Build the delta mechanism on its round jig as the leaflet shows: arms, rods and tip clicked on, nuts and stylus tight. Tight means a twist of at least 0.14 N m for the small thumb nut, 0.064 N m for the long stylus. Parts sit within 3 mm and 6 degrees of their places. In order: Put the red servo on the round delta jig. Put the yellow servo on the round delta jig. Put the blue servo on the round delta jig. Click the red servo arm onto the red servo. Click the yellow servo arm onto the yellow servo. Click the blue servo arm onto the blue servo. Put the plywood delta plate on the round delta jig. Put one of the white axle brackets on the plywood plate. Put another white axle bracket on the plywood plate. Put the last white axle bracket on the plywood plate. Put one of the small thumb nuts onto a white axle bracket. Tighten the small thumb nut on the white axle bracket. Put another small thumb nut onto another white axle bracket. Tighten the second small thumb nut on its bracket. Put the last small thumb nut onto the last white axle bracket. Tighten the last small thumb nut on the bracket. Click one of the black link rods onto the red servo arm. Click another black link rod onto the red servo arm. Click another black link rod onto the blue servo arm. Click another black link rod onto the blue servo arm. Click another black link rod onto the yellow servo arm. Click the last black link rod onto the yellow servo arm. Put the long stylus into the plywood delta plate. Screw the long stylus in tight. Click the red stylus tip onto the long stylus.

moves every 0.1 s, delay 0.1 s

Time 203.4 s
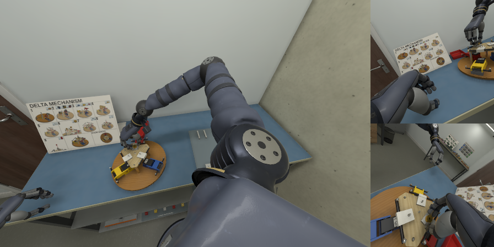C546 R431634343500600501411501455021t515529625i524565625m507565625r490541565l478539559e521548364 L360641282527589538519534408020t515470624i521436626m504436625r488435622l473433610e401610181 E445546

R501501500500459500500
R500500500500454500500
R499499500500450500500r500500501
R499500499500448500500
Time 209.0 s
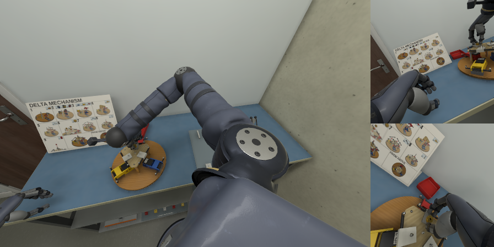C546 R431633343500600500473500596020t514529625i524565626m506564625r490542556l478542551e497554359 L361640282527588538519534408020t515470624i521436626m504436625r488435622l473433610e401610181 E445546

R500500500500447500500t501500500m501500500r500499502l500499503
R501500500500447500500m500501500e542488506
R501500500499448500500r500500502
R500499501499455501500r500500502l501500502
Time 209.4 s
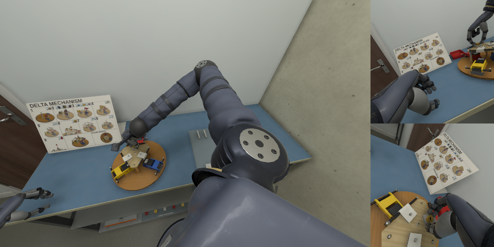C546 R431634342501600501412501548020t514529625i524565626m506564625r490541558l478540553e515550363 L360641282527588538519534408020t515470624i521436626m504436625r488435622l473433610e401610181 E445546

R500500501499463501500e509483499
R500500500499467500500r500500502l500500502
R499499501499473500500m500501501r500500502
R499499502500480501500l500500502e483476494
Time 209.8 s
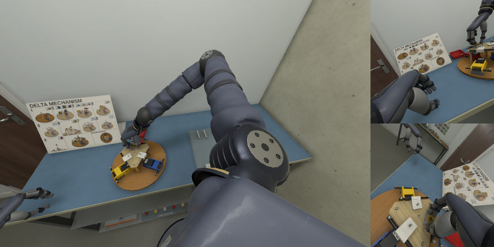C546 R431634342501600500400501494020t514529625i524565626m506564625r490541561l478540555e520542363 L360641282527588538519534408020t515470624i521436626m504436625r488435622l473433610e401610181 E445546

R499499502501484501500t500499500i499500500m500501500r500500502e491490497
R499500501501485500500r500500502l500500502
R500500500500485500500l500500501
R501500500499485500500r500500502e516531506
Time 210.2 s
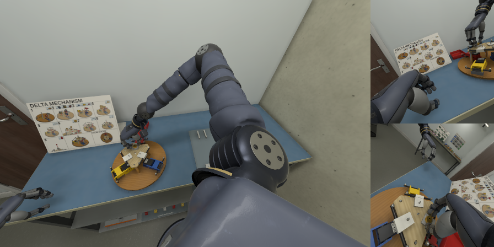C546 R431634343500600501404500471022t514528625i524565626m506565625r490541563l478540557e516538362 L361641282527588538519534408020t515470624i521436626m504436625r488435622l473433610e401610181 E445546

R501500500500485500500r500499502l501499501
R500500500500479500500l501499502e507531503
R500500499500469500500r500500501l501499501e501538501 Le501499501
R501501500500462500500e490536499
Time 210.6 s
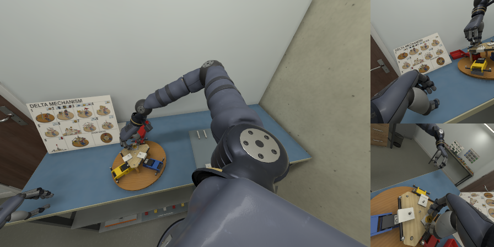C546 R431634343500600501417500444022t514528625i523565626m506565625r490540565l479539559e521551364 L360641282527588538519534408020t515470624i521436626m504436625r488435622l473433610e401610181 E445546

R500500501500455500500
R499499500500450500500l500500501
R499499499500448500500e453506492
R499500499501448499500
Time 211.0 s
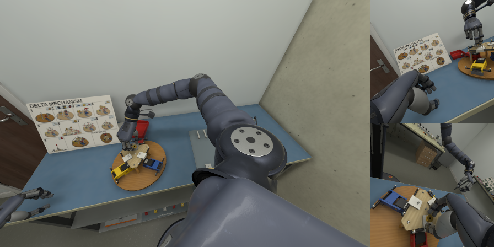C546 R431634343499600500471500404022t514528625i523565626m506565625r490540566l479539559e512562362 L360641282527589538519534408020t515470624i521436626m504436625r488435622l473433610e401610181 E445546

R499499500501448499500
R500499500501450499500e456500484
R500500501501467499500
R500500501501487499500
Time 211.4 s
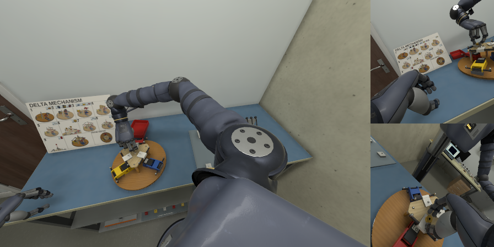C546 R431633342500600499542500409022t514528625i523565626m506565625r490540566l479539560e493563357 L361640282527589538519534408020t515470624i521436626m504436625r488435622l473433610e401610181 E445546

hold
hold
hold
hold
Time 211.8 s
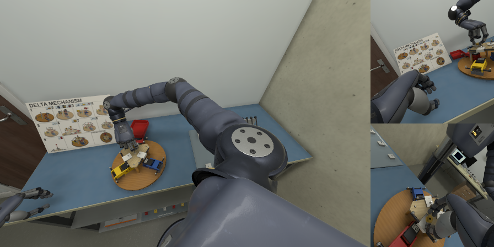C546 R431633343500600500547500412022t514528625i523565626m506565625r490541566l479539560e489563356 L360640282527589538519534408020t515470624i521436626m504436625r488435622l473433610e401610181 E445546

Rt501506500i500494500m500496500
R500501500
Rt500506500i500494500m500496500
R500501500500503501500t500500499i500499499m500495500
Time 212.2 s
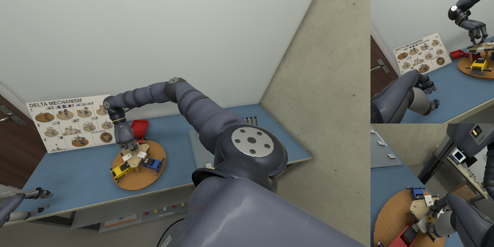C546 R431633343500600500547500412015t515531625i524561626m506562625r490541566l479539560e490563356 L361640282527588538519534408020t515470624i521436626m504436625r488435622l473433610e401610181 E445546

R500501500500521501500
R501501500500541500500t500503499i500497499m501500500e534498513
R501500501500551500500t501510498i499494499m500500499l500500499
R501500501500553500500t502515497i499492499m500497498r500500497l500500497
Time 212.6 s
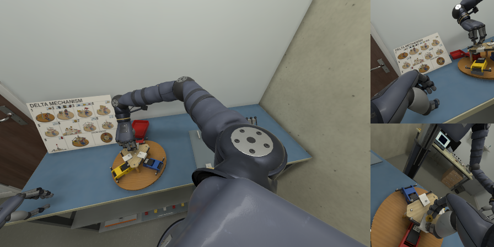C546 R431635343500600501508501400015t514531624i524561626m506560626r490541566l479539560e497564359 L361641282527588538519534408020t515470624i521436626m504436625r488435622l473433610e401611181 E445546

R501500500500553501500t503517495i498490497m499493496l501500497e548494511
R500500499500552501500
R500500499499546501500m500493497r500500497l501501498
R500500500499541501500t505515495m500494498l500500498e524481503
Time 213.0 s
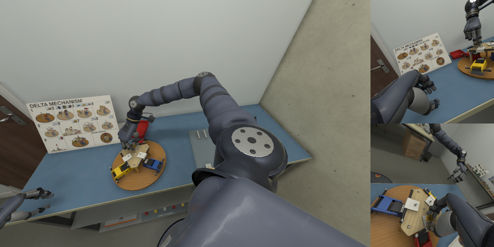C546 R431634343501600501436501423011t513533624i524560626m506560624r491540563l479539557e516561363 L361641282527588538519534408020t515470624i521436626m504436625r488435622l473433610e401610181 E445546

R500500500500537501500m500495498r499500497l500500498
R500500500500531501500t505515496r499500497l500500498
R500500499500527500500l500501498
R500500499500525500500t504516495r500501497l500501498e504495500
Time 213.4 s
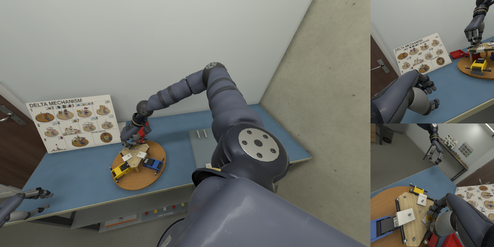C546 R431634343500600501407500464012t514533624i524560626m506559625r490540559l479540554e524552364 L360640282527588538519534408020t515470624i521436626m504436625r488435622l473433610e401610181 E445546

R500500499500525500500l500501498e509509501
R500500499500529500500l500501498
R500500499500532500500
R499500499500535500500r500501499l500501499
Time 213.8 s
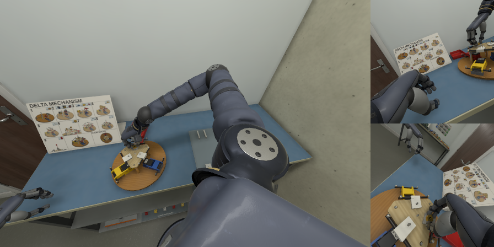C546 R431634342500600500400500504012t514533624i524560626m506560625r490541557l478541552e526554364 L360641282527589538519534408020t515470624i521436626m504436625r488435622l473433610e401610181 E445546

R499500500500542500500
R499500500500549500500
R499500500501552500500
R498500500501553500500e455513494
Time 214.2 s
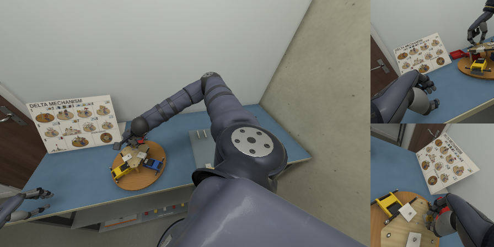C546 R431634343500600499422500563012t514533624i524560626m506560625r490542556l478542551e521561364 L360641282527589538519534408020t515470624i521436626m504436625r488435622l473433610e401610181 E445546

R498500500501553500500
R499500500501553499500
R499500501500553499500e456515485
R499500501500553499500t506516495r500501499e458509484
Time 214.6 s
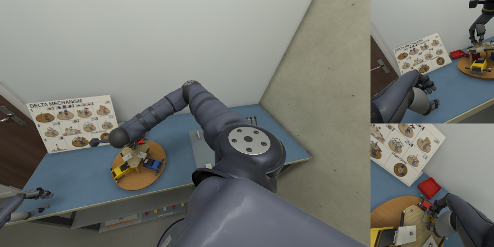C546 R431634343499600500489500599012t513533624i524560626m506560625r490542556l478542551e503568360 L360641282527589538519534408020t515470624i521436626m504436625r488435622l473433610e401610181 E445546

R499500500500553499500e458494484
R499500500500551499500e463483486
R499500501500534499500e476487490
hold
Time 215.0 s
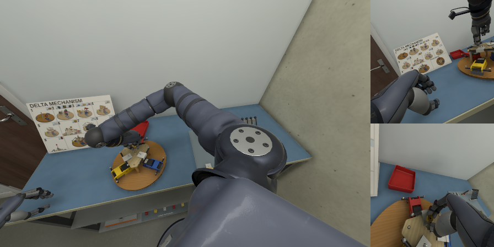C546 R431634343499600501559500581012t514533624i524560626m506560625r490543555l478542551e487566354 L360641282527588538519534408020t515470624i521436626m504436625r488435622l473433610e401610181 E445546

R500499501499503499500
hold
hold
Rt505513496i499492497m500496498e499496500
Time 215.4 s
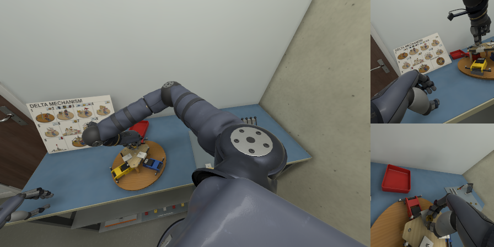C546 R431634343499600501563500578012t514533624i524560626m506560625r490543555l478542551e485565353 L360641282527588538519534408020t515470624i521436626m504436625r488435622l473433610e401610181 E445546

R500498500500497499500t502505499i499497499m500498499e497489500
R500498501500479499500t500499500i500501500m500501500e504483504
R499498501500459499500t500498500i500502500m500502500
R500499501500449499500t500497500i500503500m500503500e526482514
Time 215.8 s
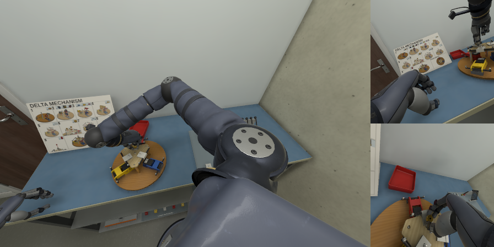C546 R431634343499600501545500589015t514531625i524561626m506561625r490543555l478542551e486561354 L361641282527588538519534408020t515470624i521436626m504436625r488435622l473433610e401610181 E445546

R501500500500448499500t500497500i500504500m500503500
R501500500500448499500
R501500500500448499500m500501500
R501500500500448500500i500501500r500499504l501498503
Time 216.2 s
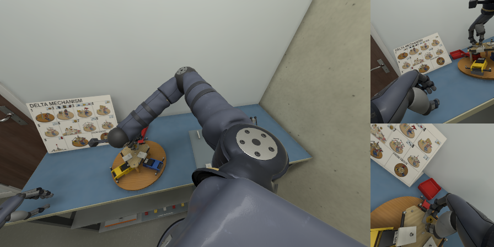C546 R431634343500600501469499595021t514528625i524564626m506564625r490543555l478542551e498555360 L361641282527588538519534408020t515470624i521436626m504436625r488435622l473433610e401610181 E445546

R501500500499448500500t501500500l500499503e547492509
R501500500499448500500r500498507l500499504
R501499500500449500500t501501500r500499503l500499502e534486503
R501500501500456500500l501498504
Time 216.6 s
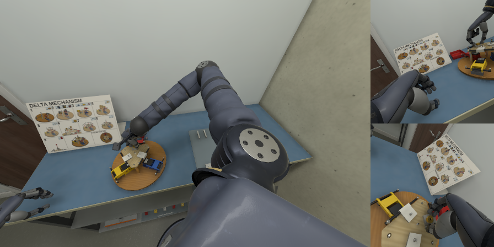C546 R431634342501600501411500545022t515528625i524565626m506564625r490541561l478541555e516551364 L360640282527588538519534408020t515470624i521436626m504436625r488435622l473433610e401610181 E445546

R500500501499464500500r500500502
R499500500499468500500m500501501l501499503e491472496
R499499501499474501500e483469494
R499498502500481501500r500500502l500500502e486480495
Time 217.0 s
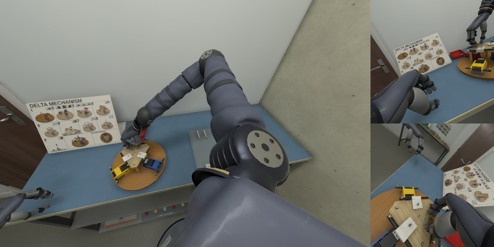C546 R431634342500600500400500492021t515529625i524565626m506565625r490541563l479539558e519542363 L361641282527588538519534408020t515470624i521436626m504436625r488435622l473433610e401610181 E445546

R499499501500484500500e495497499
R500500501500484500500r500500502
R500500500500484500500
R501500500500484500500t500500499e511528504
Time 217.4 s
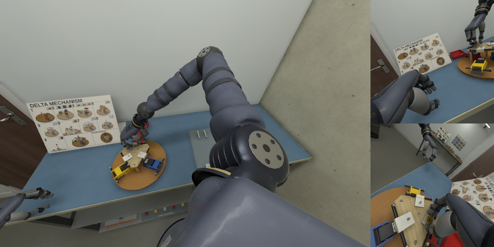C546 R431634343500600500405500469022t515529625i524565626m506565626r490541565l479539560e517540363 L361641282527588538519534408020t515470624i521436626m504436625r488435622l473433610e401610181 E445546

R500500500500482500500e509529503
R500500500500474500500e504535503
R500499500500464500500e495538500 Le501497500
R501501500500457500500
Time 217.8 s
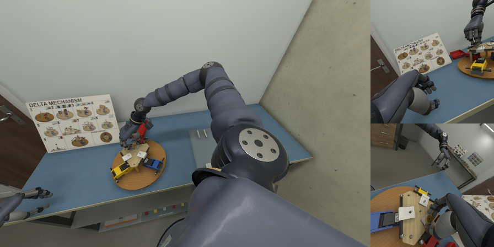C546 R431633343500600501421501439022t515528624i524565626m506565626r490541566l479539560e521552364 L360640282527588538519534408020t515470624i521436626m504436625r488435622l473433610e401610181 E445546

R500501500500451500500
R499499500500448500500
R499499499500447500500e451506490
R499500499501447499500
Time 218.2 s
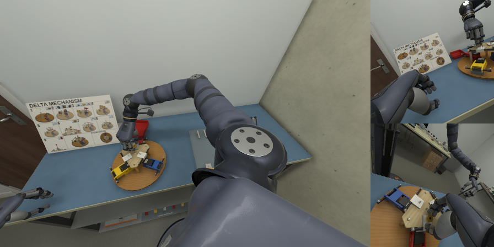C546 R431634343499600500482500402022t515529624i524565626m506565626r490541566l479539560e509562362 L361641282527589538519534408020t515470624i521436626m504436625r488435622l473433610e401610181 E445546

R499499500501448499500
R500499500501460499500e465498486
R500500501501480500500
R500500501
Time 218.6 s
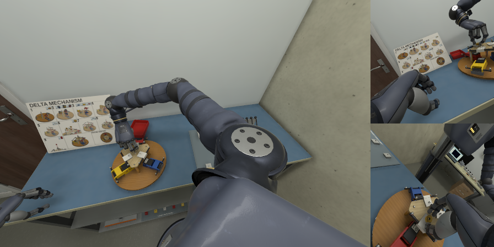C546 R431634342500600499545500411022t515529624i524565626m506565626r490541566l479539560e491564356 L361641282527588538519534408020t515470624i521436626m504436625r488435622l473433610e401610181 E445546

hold
hold
R500500500501500499500t500503501i500493500m500494500
R500500500
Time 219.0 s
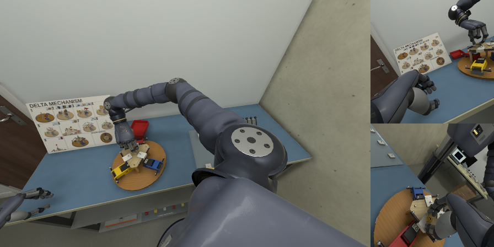C546 R431634343500600500547500412022t515529624i524565626m506565626r490541566l479539560e490563356 L361641282527588538519534408020t515470624i521436626m504436625r488435622l473433610e401610181 E445546

Rt500504500i500493499m500494499
R501500501500503500500m500494499
R500501501500521500500t500504499i499496499m500498499
R500501501500541500500t501509497i498494498m500496498r500500499l500501498e534499513
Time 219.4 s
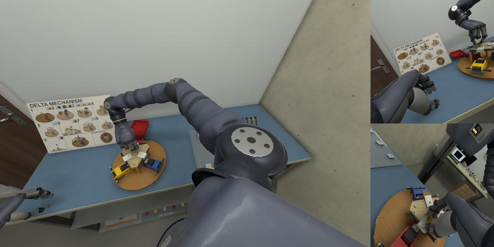C546 R431634343500600501542500409014t515531625i525559626m506559626r490541566l479539560e490563356 L361641282527588538519534408020t515470624i521436626m504436625r488435622l473433610e401610181 E445546

R501500501500551501500t501515496i498492498m500494497r500500497l501500497
R501500501501553501500t502515496i498491497m500493497
R500500500500553501500t502514496r500500497l501501497e547492511
R500500500500552501500i498491497r500500497l501500497
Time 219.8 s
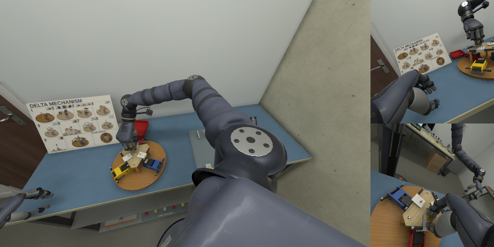C546 R431634343501600502470502405012t514533624i524559626m506559626r490541563l479539557e506563361 L360641282527588538519534408020t515470624i521436626m504436625r488435622l473433610e401610181 E445546

R500500500500547501500t503514496
R500500501500541501500r500500497l500500498e525483503
R500500501500537501500t503513496r499500497l500500498
R500500500500531501500l500500498
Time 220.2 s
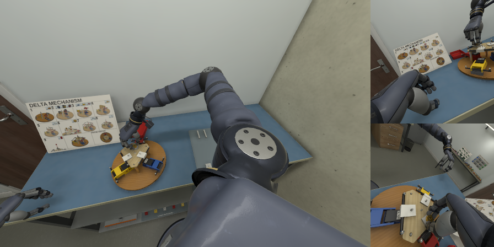C546 R431633343501600501417502444012t515533624i525559626m506559625r491540560l479539554e521556364 L360640282527588538519534408020t515470624i521436626m504436625r488435622l473433610e400609181 E445546

R500500500500526501500t502514496r500501497l500501498
R500500500500524500500t502513496r500501498e497481499
R501500500500524500500t502510497i498493498m500495498
R500500500500525500500r500501499l500501499
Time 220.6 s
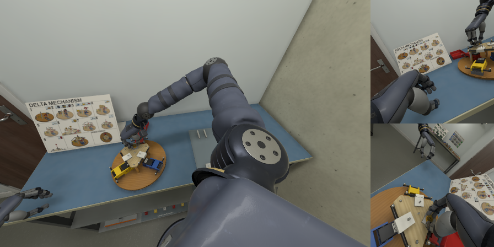C546 R431633343501600501402501480012t515532624i524559626m506559625r490541557l479540552e523549364 L360640282527588538519534408020t515470624i521436626m504436625r488435622l473433610e401610181 E445546

R500500500500528500500
R500500500500529500500r500501499l500501499
R500500500500533500500t503513496m499494497r499502499
R500500500500541500500
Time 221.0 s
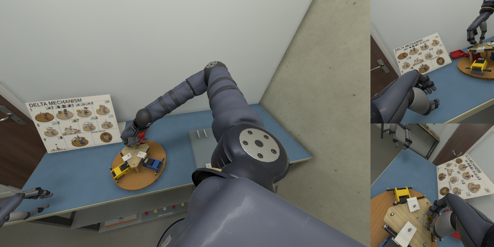C546 R431633343501600500402501521012t515532624i524559626m506559626r490542556l478541551e524552364 L360640282527588538519534408020t515470624i521436626m504436625r488435622l473433610e401610181 E445546

R500500500501549501500i498492497e472514498
R500500500501552501500t503513496i498491497
R499500501501553500500t503514496e454509493
R499501501500553500500
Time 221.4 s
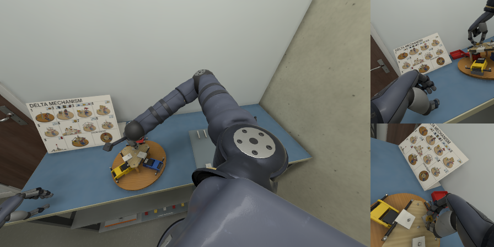C546 R431634343500600500441500581012t515532624i524559626m506559625r490543556l478542551e514558363 L361641282527589538519534408020t515470624i521436626m504436625r488435622l473433610e401610181 E445546

R499500500500553500500
R500500500500553499500e458513485
R500500500500552499500
R500500500500552499500e464500484
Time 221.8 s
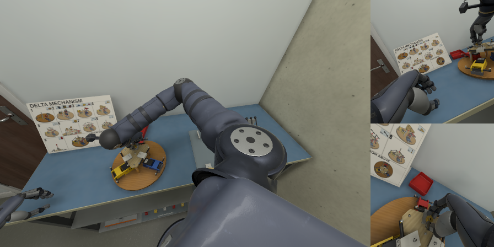C546 R431634343500600500515500599012t515532624i524558626m505558625r490543556l478542551e496564358 L361641282527588538519534408020t515470624i521436626m504436625r488435622l473433610e401610181 E445546

R500500500500546499500e468487486
R500500500500527499500
hold
Rt502512497i499493498m500496499
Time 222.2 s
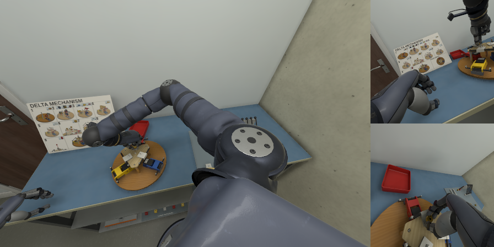C546 R432634343501600501563499578012t515532624i524558626m505558625r490543556l478542551e485563353 L361641282527588538519534408020t515470624i521436626m504436625r488435622l473433610e401610181 E445546

R500500500500500500500t502511497i499494498
hold
hold
R500499500t502507498i499496498m500497498
R500498501500497500500t500502500i500499500m500499500
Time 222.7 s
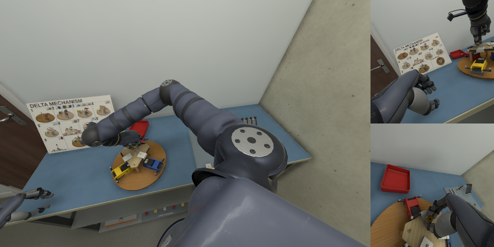C546 R431634343501600501563499578012t515532624i525558626m505559626r490543556l478542551e484563353 L361641282527588538519534408020t515470624i521436626m504436625r488435622l473433610e401610181 E445546

R500499501500479500500t500499500i500501500m500501500e507490505
R500499501499459500500t500498500i500502500m500503500
R500499500499449500500t500497500i500504500m500504500e526482514
R501500500500448500500t500496500i500505500m500504500
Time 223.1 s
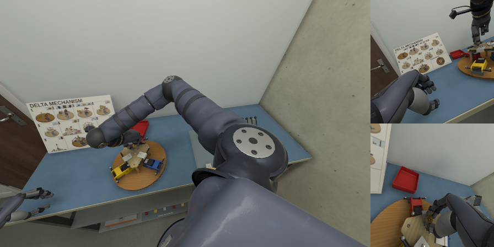C546 R431634343500600501536499593016t515529625i525559626m505560626r490543556l478542551e488559355 L361641282527588538519534408020t515470624i521436626m504436625r488435622l473433610e401610181 E445546

R501500500500448500500
R501500499500448499500t500500499i500504500m500502500r500498504l500499503e540487513
R500500499500448500500t500502500i499502500r500499503
R500500500499448500500r500498507l501498506e545488509
